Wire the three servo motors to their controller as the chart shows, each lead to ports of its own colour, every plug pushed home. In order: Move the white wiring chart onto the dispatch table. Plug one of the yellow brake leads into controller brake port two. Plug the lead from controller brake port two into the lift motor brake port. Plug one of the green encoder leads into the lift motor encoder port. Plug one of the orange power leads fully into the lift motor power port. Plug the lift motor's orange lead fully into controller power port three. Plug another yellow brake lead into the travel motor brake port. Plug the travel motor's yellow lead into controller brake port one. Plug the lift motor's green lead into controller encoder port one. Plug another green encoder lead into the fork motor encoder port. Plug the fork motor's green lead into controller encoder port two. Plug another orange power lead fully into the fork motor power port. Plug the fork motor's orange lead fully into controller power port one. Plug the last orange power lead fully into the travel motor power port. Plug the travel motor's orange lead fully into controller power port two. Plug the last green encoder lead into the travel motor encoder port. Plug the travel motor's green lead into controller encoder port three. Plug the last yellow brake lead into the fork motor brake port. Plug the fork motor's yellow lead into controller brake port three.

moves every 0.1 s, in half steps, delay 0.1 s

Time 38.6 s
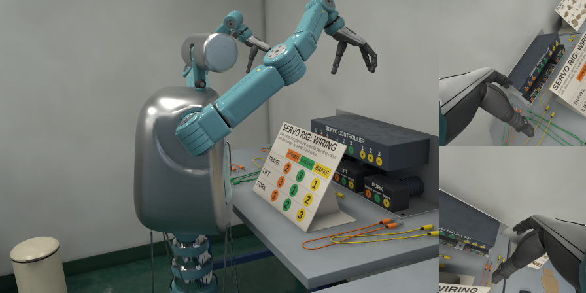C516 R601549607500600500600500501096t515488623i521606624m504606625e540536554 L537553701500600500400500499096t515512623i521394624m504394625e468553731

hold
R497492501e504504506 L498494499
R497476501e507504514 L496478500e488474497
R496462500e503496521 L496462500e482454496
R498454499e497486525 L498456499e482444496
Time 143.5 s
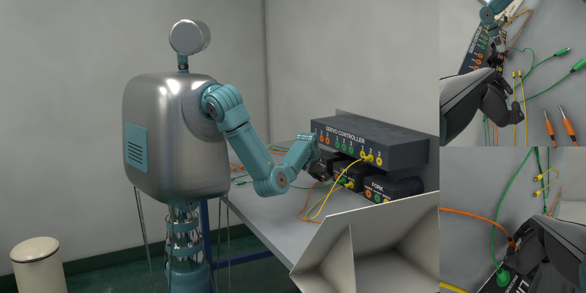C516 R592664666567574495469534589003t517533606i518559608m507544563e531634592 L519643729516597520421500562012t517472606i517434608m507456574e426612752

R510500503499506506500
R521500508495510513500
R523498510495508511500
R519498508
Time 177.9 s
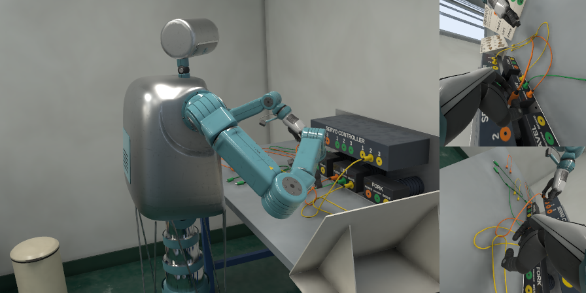C516 R570643600525597500498500600012t517527607i517566608m506544574e531615514 L576628679544587523453500588003t518467606i518441608m507455563e483606716

L535508512500520500500
L543504515
L543500515
L527500509500500500500
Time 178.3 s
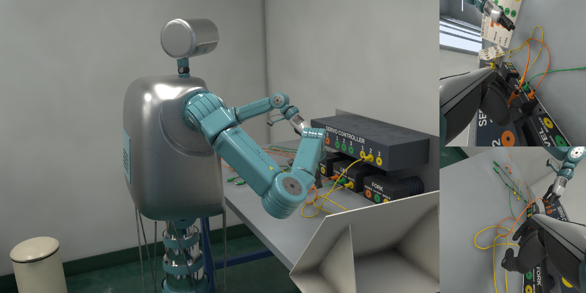C516 R570643600525597500498500600012t517527607i517566608m506544574e531615514 L583630681547587517466500594003t519467606i518442608m507455563e488604714

hold
hold
hold
L510500504496508512500
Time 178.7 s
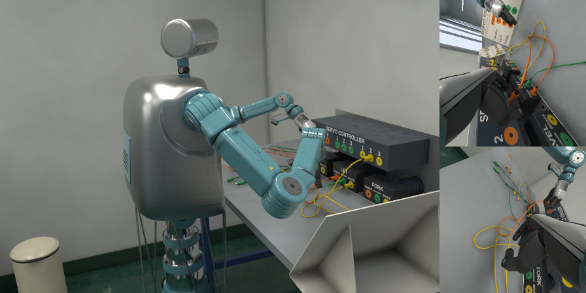C516 R570643600525597500498500600012t517527607i517566608m506544574e531615514 L586630682547587516467500594003t519467606i518442608m507455563e491603712

L522498506494516522500
L528496506493512516500
L524498506498504505500
L513500506
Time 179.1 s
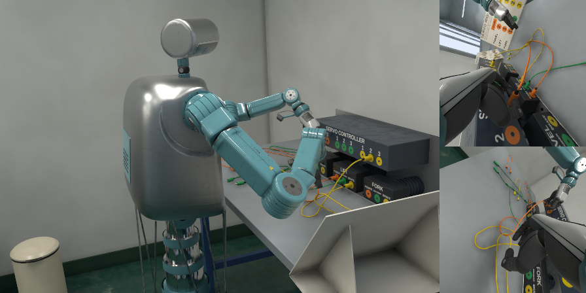C516 R570643600525597500498500600012t517527607i517566608m506544574e531615514 L590630683539591510473501596003t519467606i518442608m507455563e499598708

hold
hold
hold
hold
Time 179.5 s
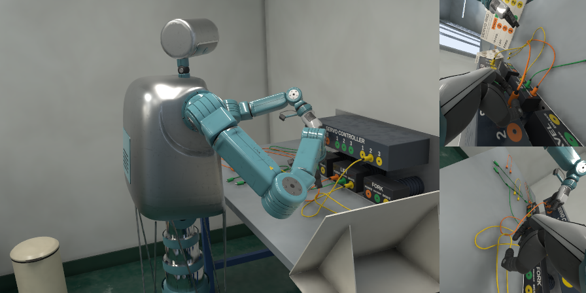C516 R570643600525597500498500600012t517527607i517566608m506544574e531615514 L591630683539592510474501596003t519467606i518442608m507455563e500597707

hold
Lt499490495
hold
hold
hold
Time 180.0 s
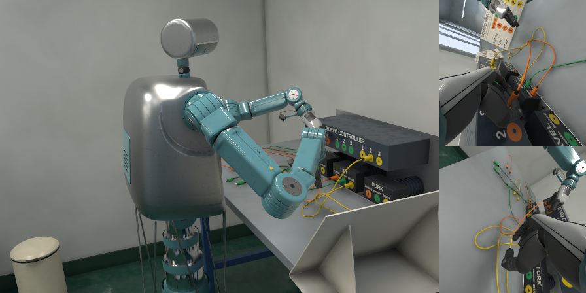C516 R570643600525597500498500600012t517527607i517566608m506544574e531615514 L591630683539591510473500596003t518467606i518441608m507455563e500597707

L504498500500502500500
L510498503500504500500t500486493i503515491
L512498504500506500500t501484491i504517489
L515496505t501483491
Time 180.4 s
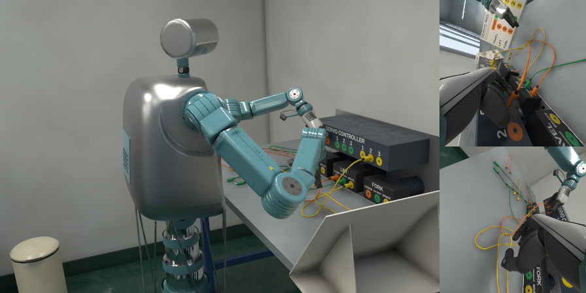C516 R570643600525597500498500600012t517527607i517566608m506544574e531615514 L592630683539592509475501597003t519467606i519442608m507455563e501596707

L516496507500504500500
L516498507500504500500t500483490
hold
hold
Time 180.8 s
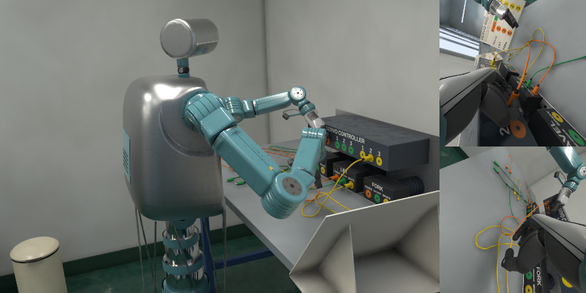C516 R570643600525597500498500600012t517527607i517566608m506544574e531615514 L594630684539592508478501598003t520467606i518442608m507455563e504594704

hold
L503498503t499491496i502509495
L501500502t499500500i500501500
Lt500501500i500499500
L498500501t500502500i500498500
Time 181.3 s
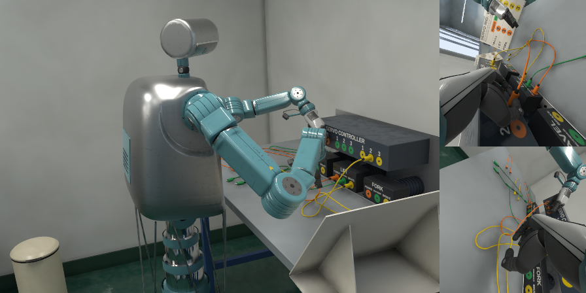C516 R570643600525597500498500600012t517527607i517566608m506544574e531615514 L594630684539592508478500598004t520467607i518442608m507455563e504594705

L491500499502494495500t500503500i500498499
L479502496504486488500t500503500i500498500
L472502494505484485500i499497500
L474502493505486485500
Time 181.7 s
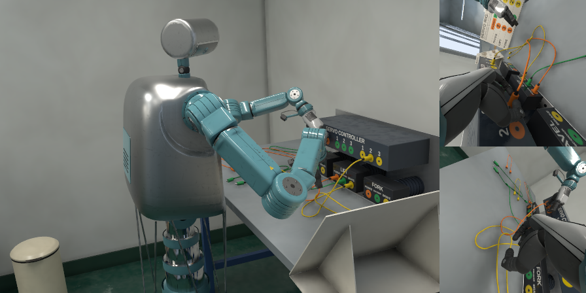C516 R570643600525597501498500600012t517527607i517566608m506544574e531615514 L592630684543590512474500596008t520470607i518439608m507455563e499598708

L485502495503490490500
L494502496t499499500i500499500m500501504
Lt498499500m500502507
L500500500t498497500i501503500m499501510
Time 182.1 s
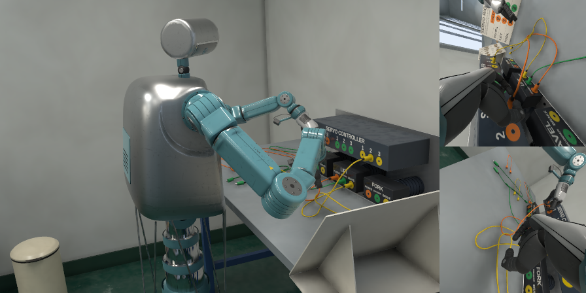C516 R570643600525597501498500600012t517527607i517566608m506544574e531615514 L589630683548586517466500594010t520471607i518436608m507456564e493602712

Lt499495500i501506500
Lm500499504
Li500506500
Lt499498500i500506500
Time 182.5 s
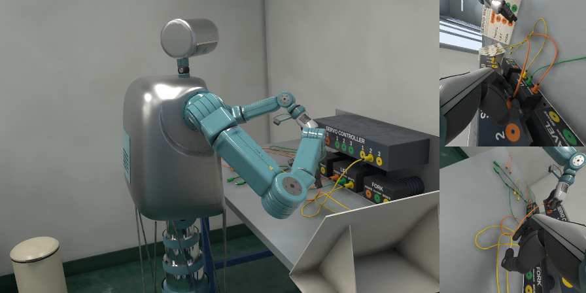C516 R570643600525597500498500600012t517527607i517566608m506544574e531615514 L589630683548586517466500594003t518467607i519441608m506457574e493602712

Li500503500
Lt500498500i500499499
Lt500497500i500499499
Lt500496499
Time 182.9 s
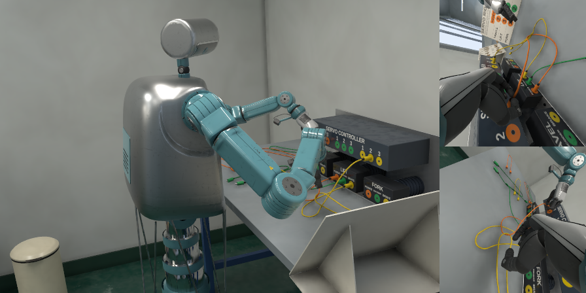C516 R570643600525597500498500600012t517527607i517566608m506544574e531615514 L589630683548586517467500594000t517464607i518444609m506456574e493602711

Lt500496500
Lt500500499i500502499
Lt501497498i501505498m500500498
Lt501494496i502508496m500500497
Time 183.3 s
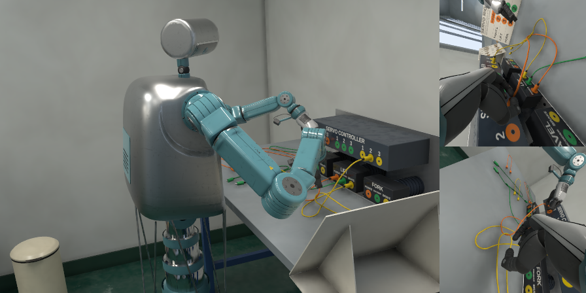C516 R570643600525597500498500600012t517527607i517566608m506544574e531615514 L589630683548586517467500594000t517462607i518443608m506456574e493602711

Lt501493496m500500497
Lm500500497
L504500500t500494497m500500497
L510500503t500497498i500504498m500500497
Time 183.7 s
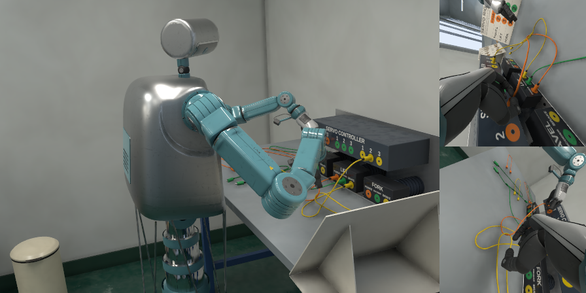C516 R570643600525597500498500600012t517527607i517566608m506544574e531615514 L589630683548586517466500594000t518462606i520444608m506456571e493602711

L513498506m500500497
L516498507500500500500t500496498m500500497
L519498510i501505497m500500497
L522498511t500495498i501506497m500500497
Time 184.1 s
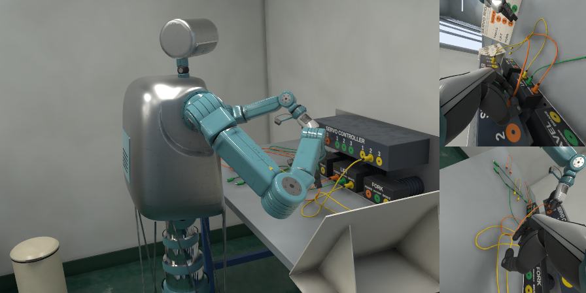C516 R570643600525597501498500600012t517527607i517566608m506544574e531615514 L590630683547587516467500594000t519462605i519444608m507456567e494601710

L524498512t499494498
L523500510t499493497i500507497m500499498
L516498509
hold
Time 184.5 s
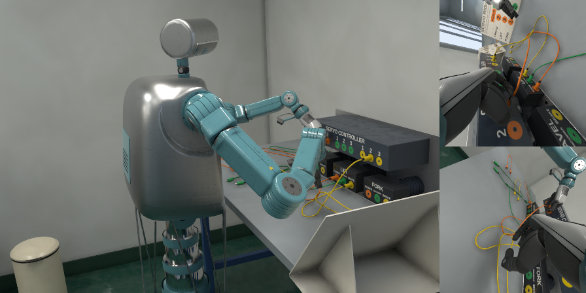C516 R570643600525597500498500600012t517527607i517566608m506544574e531615514 L593630684547587516467500594000t519462605i519444607m507456564e496600709

hold
hold
L506498504t500495498i501505497m500500501
L501500502t499501500i500499499m500501505
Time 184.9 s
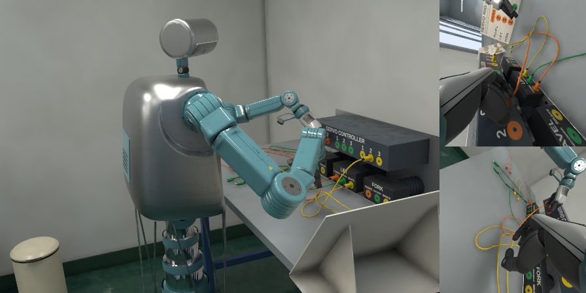C516 R570643600525597501498500600012t517527607i517566608m506544574e531615514 L592630684547587516467500595000t519462605i519444607m507455563e496600709

Lt499508502i499492500m500501509
Lt499510502i499490501m500501509
Lt499511502i499491501m500500505
L497498499t499505500i499496500m500500502
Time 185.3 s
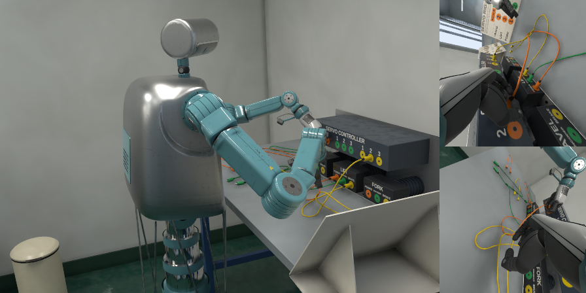C516 R570643600525597500498500600012t517527607i517566608m506544574e531615514 L593630684548586517467500594009t518470607i518436608m507457572e496601709

L480484493m500500502
L463472487t500499499
L448472482
L438480479500502500500e458504534
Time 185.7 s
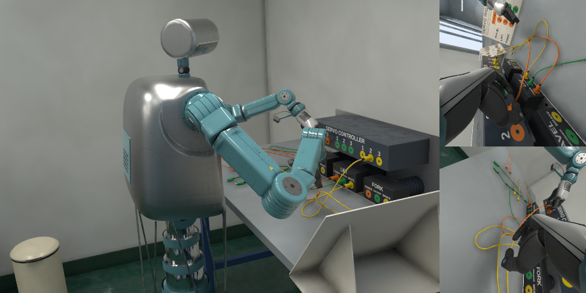C516 R570643600525597501498500600012t517527607i517566608m506544574e531615514 L587626682548586517467500594013t517472606i517433607m507457574e493601712

L425486478500510500500
L415490482501518497500
L408502496500526496500
L409512510500530496500
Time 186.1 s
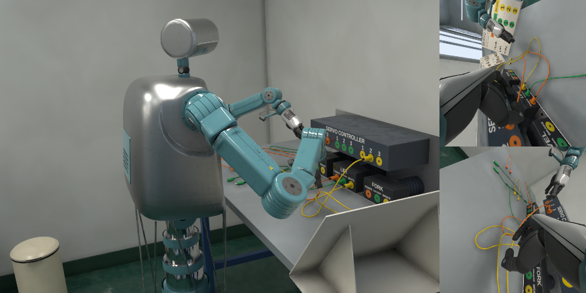C516 R570643600525597501498500600012t517527607i517566608m506544574e531615514 L571624678551585514475499597012t517472606i517433608m507457575e483602719

L416522527500534496500
L427528538500534496500
L442530538499528496500
L459524531499520496500
